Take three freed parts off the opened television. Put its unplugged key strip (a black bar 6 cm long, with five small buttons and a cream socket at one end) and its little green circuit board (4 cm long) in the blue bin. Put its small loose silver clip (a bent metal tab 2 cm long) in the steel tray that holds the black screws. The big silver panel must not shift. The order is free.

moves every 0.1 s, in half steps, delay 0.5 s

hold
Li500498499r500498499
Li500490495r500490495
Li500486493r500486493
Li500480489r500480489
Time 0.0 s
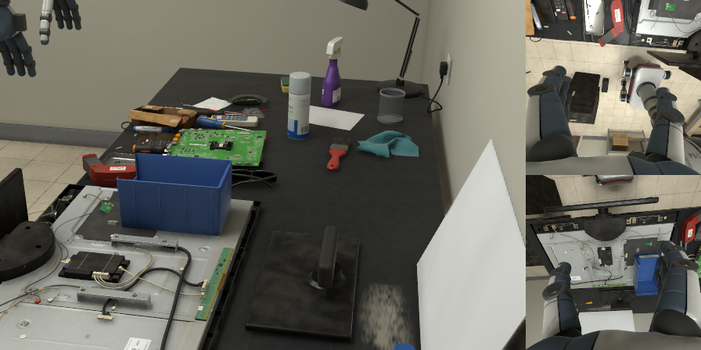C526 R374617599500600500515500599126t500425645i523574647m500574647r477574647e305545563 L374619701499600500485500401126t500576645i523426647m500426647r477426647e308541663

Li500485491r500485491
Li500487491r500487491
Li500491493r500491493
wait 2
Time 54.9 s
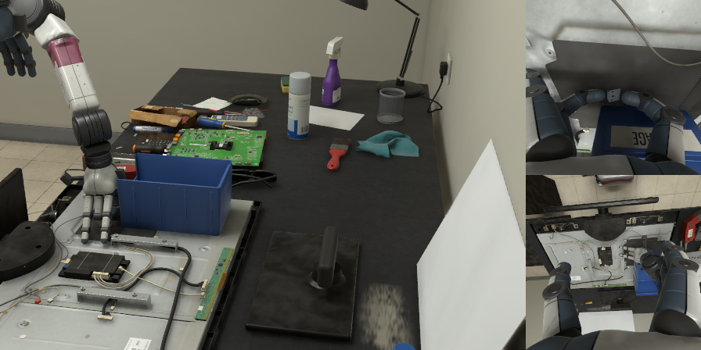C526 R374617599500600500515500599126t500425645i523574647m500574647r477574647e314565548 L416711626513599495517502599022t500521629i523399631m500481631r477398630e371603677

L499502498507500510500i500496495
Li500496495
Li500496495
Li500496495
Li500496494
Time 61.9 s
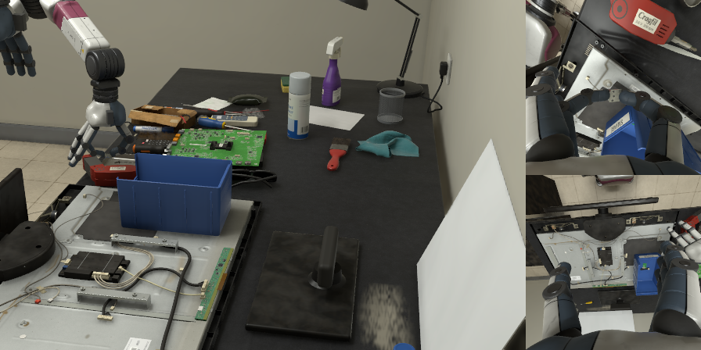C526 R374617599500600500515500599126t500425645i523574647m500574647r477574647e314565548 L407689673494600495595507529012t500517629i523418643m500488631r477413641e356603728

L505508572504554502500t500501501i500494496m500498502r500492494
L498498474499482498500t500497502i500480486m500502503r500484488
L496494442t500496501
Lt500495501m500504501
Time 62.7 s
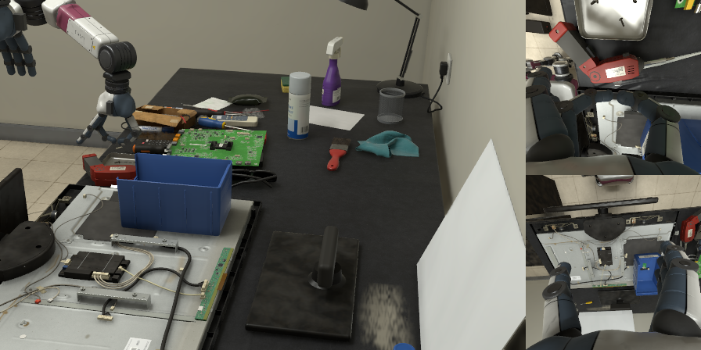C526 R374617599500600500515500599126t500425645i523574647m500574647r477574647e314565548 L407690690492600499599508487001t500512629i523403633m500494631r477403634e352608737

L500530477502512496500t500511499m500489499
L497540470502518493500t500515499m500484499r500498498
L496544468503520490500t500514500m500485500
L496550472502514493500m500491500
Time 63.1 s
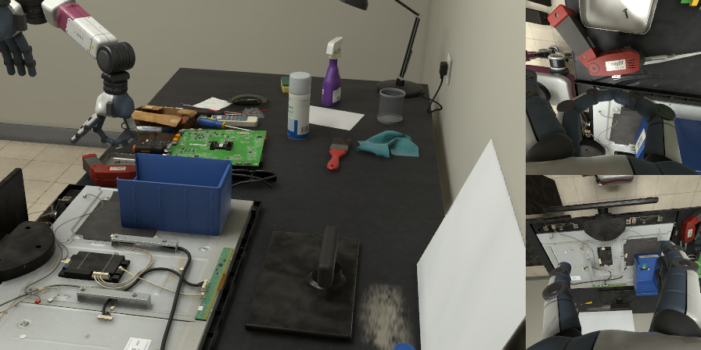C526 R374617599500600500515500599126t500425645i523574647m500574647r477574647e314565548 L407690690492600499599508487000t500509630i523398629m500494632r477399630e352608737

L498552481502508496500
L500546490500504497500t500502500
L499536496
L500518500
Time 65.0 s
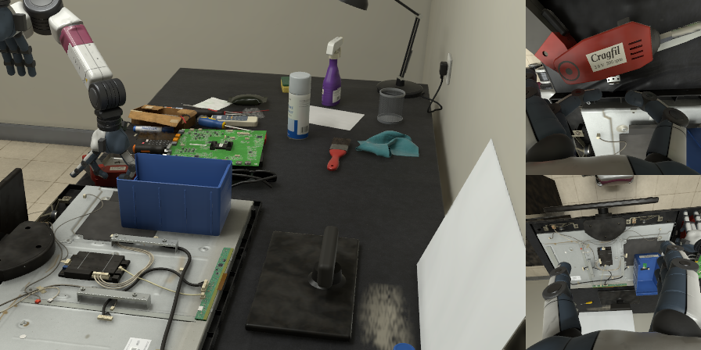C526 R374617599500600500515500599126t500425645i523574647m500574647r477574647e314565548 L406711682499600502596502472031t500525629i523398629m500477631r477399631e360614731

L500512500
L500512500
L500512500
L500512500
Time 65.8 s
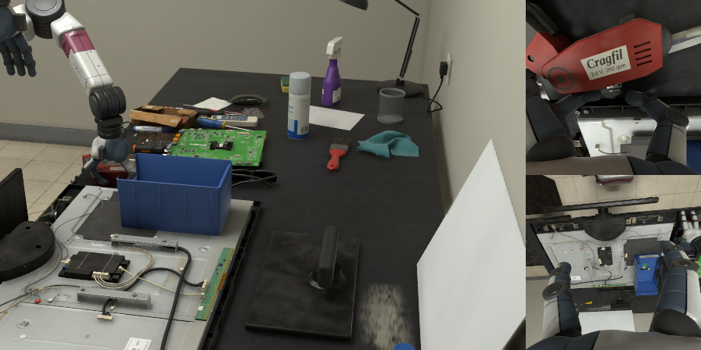C526 R374617599500600500515500599126t500425645i523574647m500574647r477574647e314565548 L406716682499600502596502472031t500525629i523398629m500477631r477399631e361616730

L500500500r500498498
Li500501501r500498498
Li500499500
hold
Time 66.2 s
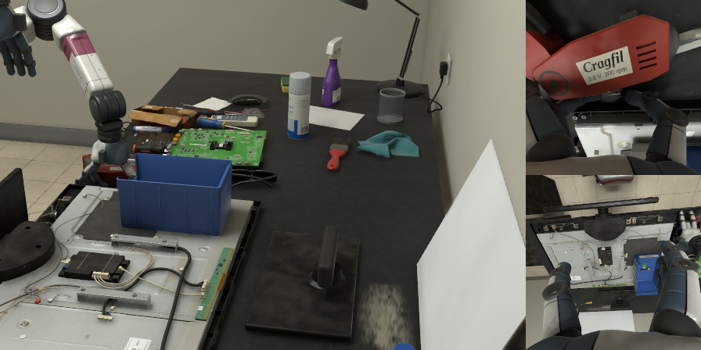C526 R374617599500600500515500599126t500425645i523574647m500574647r477574647e314565548 L406719682499600502596502472031t500525629i523398629m500477631r477399631e362617730

Li500500501
Li500501501
Lt500497500m500503500
Lt500495500m500505500r500500501
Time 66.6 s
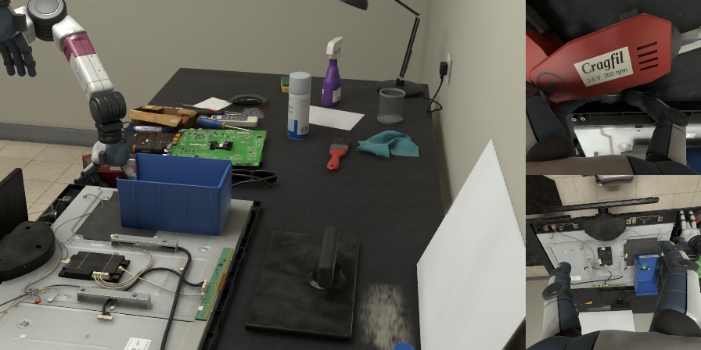C526 R375617599500600500515500599126t500425645i523574647m500574647r477574647e314565548 L406719682499600502596502472031t500525629i523398629m500477631r477397629e362617730

Lm500505500
Lt500496500m500505500
Lm500505500
Lt500497500m500505500
Lt500497500m500505500
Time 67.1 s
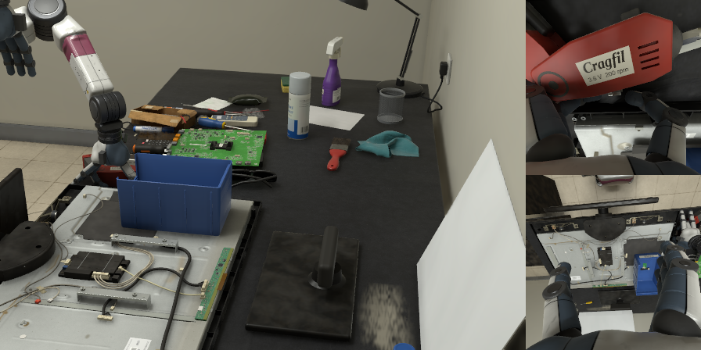C526 R374617599500600500515500599126t500425645i523574647m500574647r477574647e314565548 L406719682499600502596502472029t500524629i523397629m500478631r477397629e362617729

Lt500501500m500501500
Lt500499499i500501501m500504498r500501500
Lt500498498i500504504m500506497r500504503
L500504500i500507506m500505497r500506505
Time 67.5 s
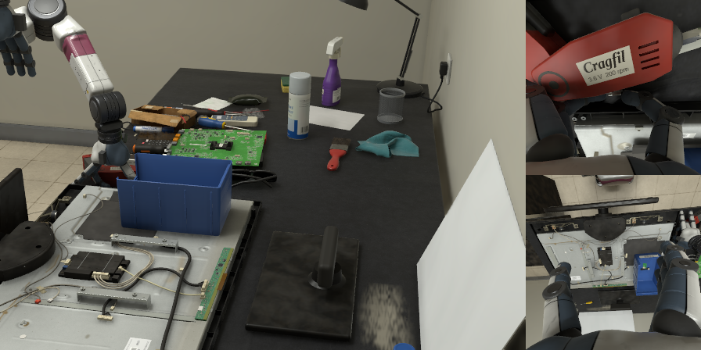C526 R374617599500600500515500599126t500425645i523574647m500574647r477574647e314565548 L406719682499600503596502472019t500520629i523397629m500484631r477398630e362617729

Lt500496498i500508506m500506497r500506505
Li500507505r500505504
Li500506505r500505504
Li500507505
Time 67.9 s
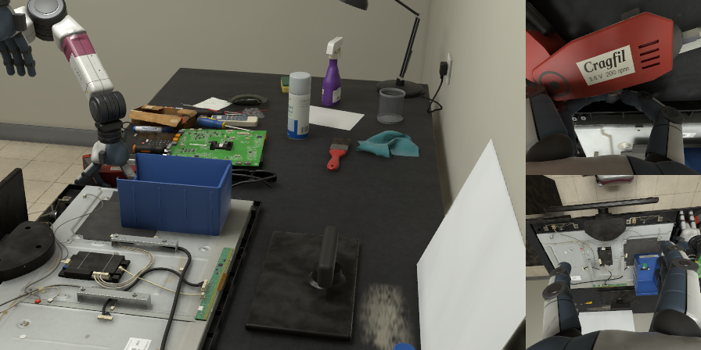C526 R374617599500600500515500599126t500425645i523574647m500574647r477574647e314565548 L406719682499600502596502472017t500520629i523398629m500485631r477399631e362617729

hold
hold
L502496499500500500500i500507504r500505504
L503492498499500498500
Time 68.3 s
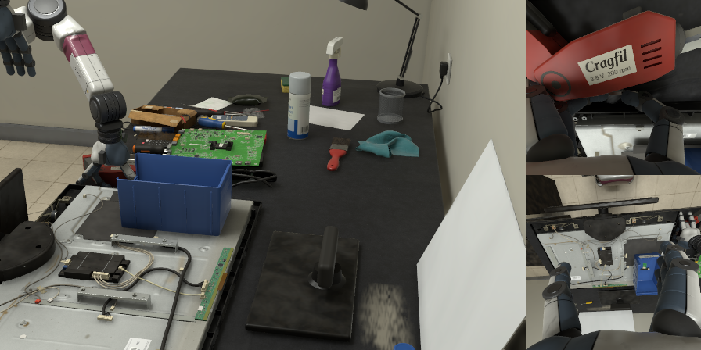C526 R374617599500600500515500599126t500425645i523574647m500574647r477574647e314565548 L406719682498600502596503472017t500520629i523404635m500485631r477403634e362617729

L504488499i500507504
L503484500i500507504r500502501
L503480500i500505503m500505498
L502478499i500502501r500499499
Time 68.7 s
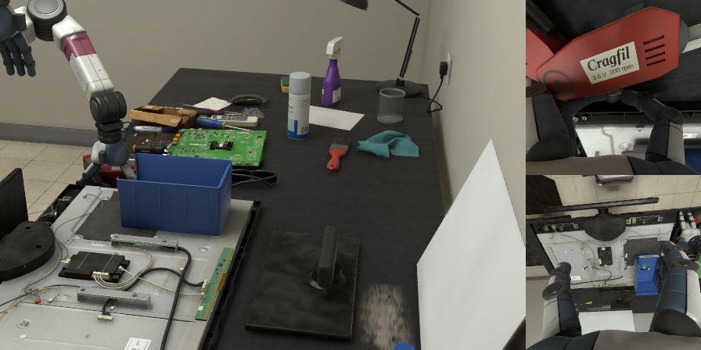C526 R374617599500600500515500599126t500425645i523574647m500574647r477574647e314565548 L406719682497600503596503472017t500520629i523406636m500485631r477404635e362617729

L500474500m500505497r500502501
L497470500i500499500m500506497r500503502
L499464498
L500462500r500503502
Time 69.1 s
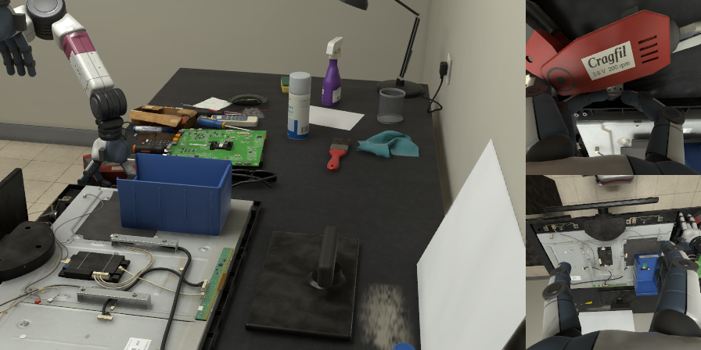C526 R374616599500600500515500599126t500425645i523574647m500574647r477574647e314565548 L406716682498600502596502472017t500520629i523414641m500485631r477409639e361615730

L501476502i500501500
L500492500
L500500500i500501500
hold
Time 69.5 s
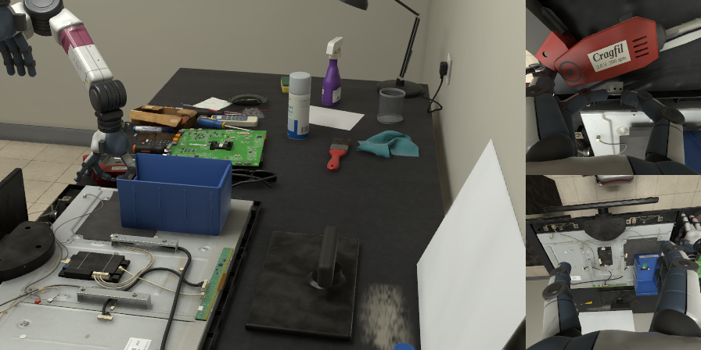C526 R374617599500600500515500599126t500425645i523574647m500574647r477574647e314565548 L406710682499600502596502472017t500520629i523415641m500485631r477411639e359612731

L500498503i500501501m500507496r500501501
L500488513500502500500
L502480526501506502500i500502501r500501500
L504474542501512502500r500498499
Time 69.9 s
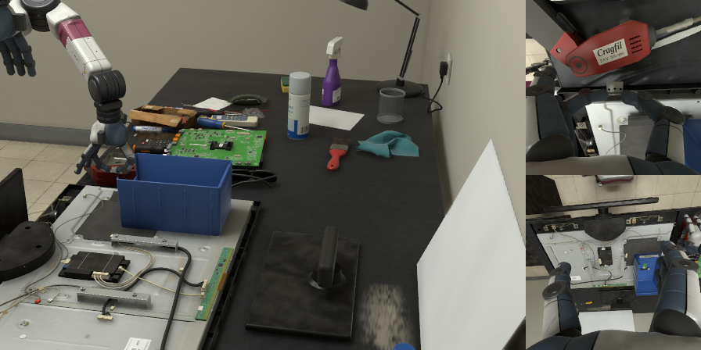C526 R374617599500600500515500599126t500425645i523574647m500574647r477574647e314565548 L406705682498600502596502472017t500520629i523416642m500485631r477413641e358611732

L507472558501518504500
L507480578502526506500r500501500
L506490594502532506500r500498499
L505498602502536509500
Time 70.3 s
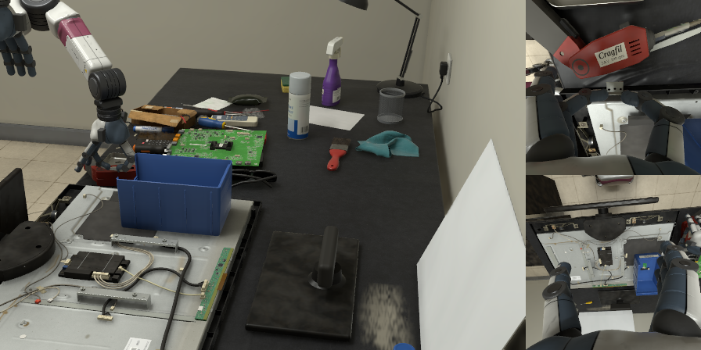C526 R374617599500600500515500599126t500425645i523574647m500574647r477574647e314565548 L407703684498600502595502470017t500520629i523417643m500485631r477414642e356611734

L504504603502536509500r500501500
L503524586502530506500r500501500
L502542564502522503500
L500556540r500503502
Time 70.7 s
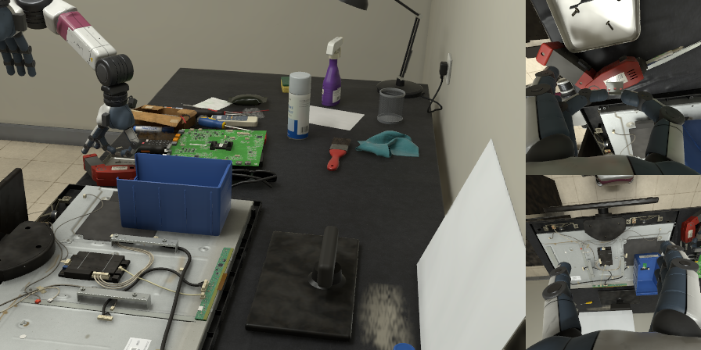C526 R374617599500600500515500599126t500425645i523574647m500574647r477574647e314565548 L408699700495600504588506453017t500520629i523418643m500485631r477413641e350613742

L499558521
L499546508
L497532502
L497522500
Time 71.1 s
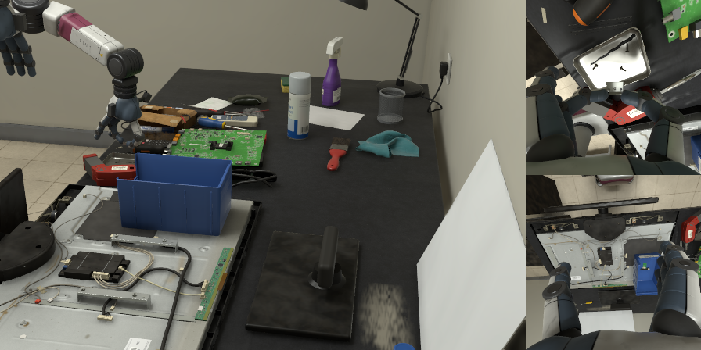C526 R374617599500600500515500599126t500425645i523574647m500574647r477574647e314565548 L408703719491599506575510435017t500520629i523418643m500485631r477412640e346618748

L498518501500500500500r500499499
L500516500
L498516501
Lr500502501
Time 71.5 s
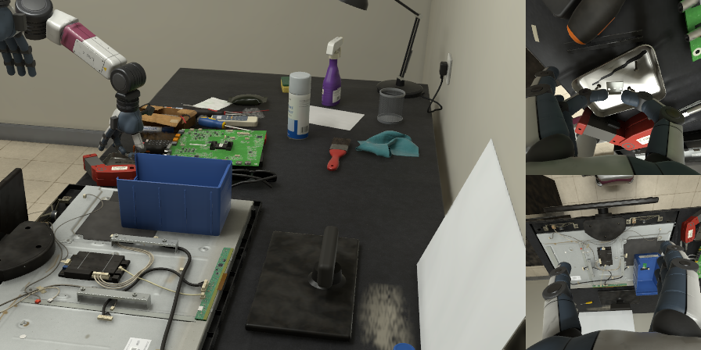C526 R374617599500600500515500599126t500425645i523574647m500574647r477574647e314565548 L408713722491599506574511434017t500520629i523418643m500485631r477415642e347622748

hold
L500504500
hold
hold
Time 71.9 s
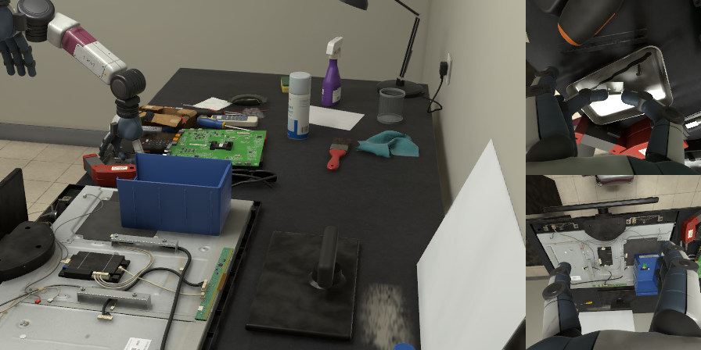C526 R374617599500600500515500599126t500425645i523574647m500574647r477574647e314565548 L408717722491599506574511434017t500520629i523418643m500485631r477415642e348623747

hold
L500502500t500499500m500504498
L499500498t500500501m500501500
Lt500502500m500498500
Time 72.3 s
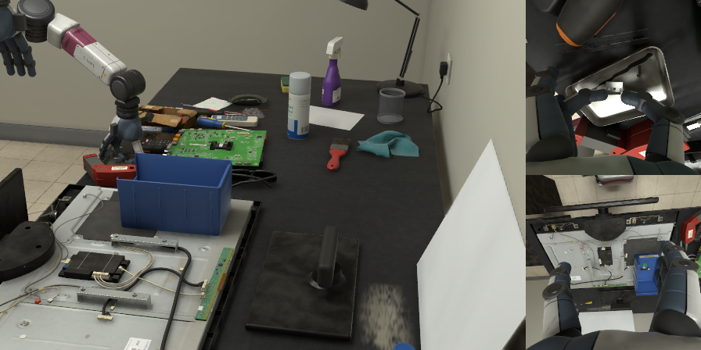C526 R374617599500600500515500599126t500425645i523574647m500574647r477574647e314565548 L408717722491599506575510434017t500519629i523418643m500485631r477417643e348623747

L500500500t500503500m500497500
L500498500t500505500m500495500
L502492499t500505500i500494497m500494500r500494497
L500476497i500488493r500488492
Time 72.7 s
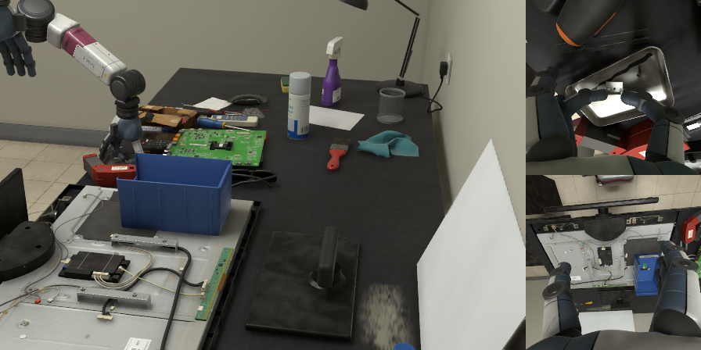C526 R374617599500600500515500599126t500425645i523574647m500574647r477574647e314565548 L408717722491599506575510434017t500519629i523418643m500485631r477417643e348623747

L498456497t500501500i500487491r500488492
L489434496i500487491r500489492
L482418493i500490493r500491493
L472410484498500497500r500494495
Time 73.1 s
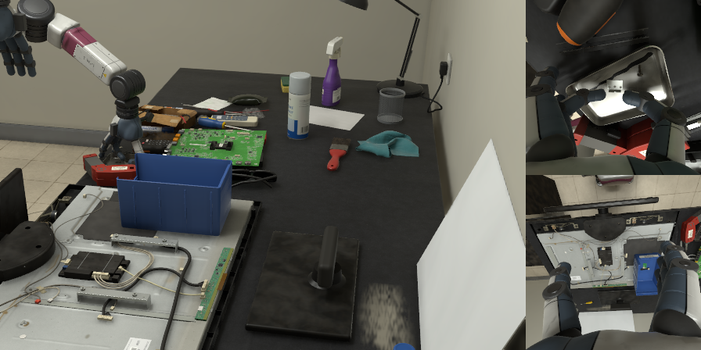C526 R374617599500600500515500599126t500425645i523574647m500574647r477574647e314565548 L408716722491599506575511434025t500523629i523417642m500480631r477416642e348623747

L463410475492500493500i500498498
L454416473492500493500i500498498r500498498
L451426475494500495500e451524535
L461446479495500496500e466536528
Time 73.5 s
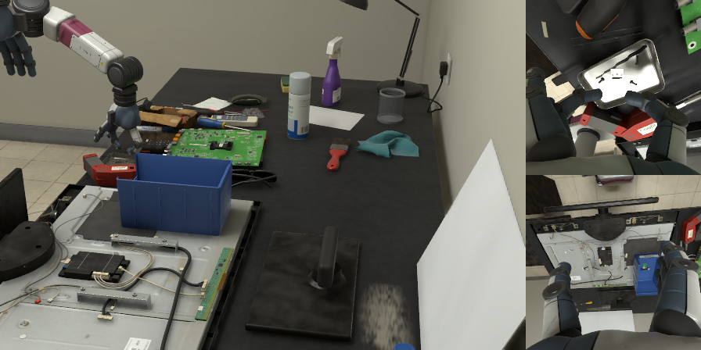C526 R374617599500600500515500599126t500425645i523574647m500574647r477574647e314565548 L406703721492599506575510434029t500524628i523400632m500478631r477402633e343618750

L475468487496500498500i500497497e481528517
L488484491
Li500497497
hold
